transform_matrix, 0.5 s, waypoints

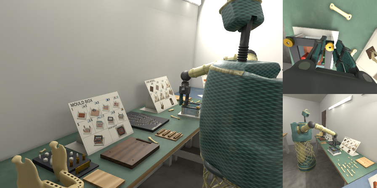R 781 -466 970, 0 0 -100, 96 26 0, 31. Base. Camera -543 1039 1487, 76 -61 -22, -61 -79 4
matrix: -0.264 0.965 -0.005 0.781 0.965 0.264 0.004 -0.466 0.005 -0.003 -1.000 0.970; gripper: 0.031
base: 0.000 0.000 0.000

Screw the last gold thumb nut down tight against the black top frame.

matrix: -0.956 0.292 -0.003 0.781 0.293 0.956 -0.001 -0.466 0.002 -0.002 -1.000 0.971
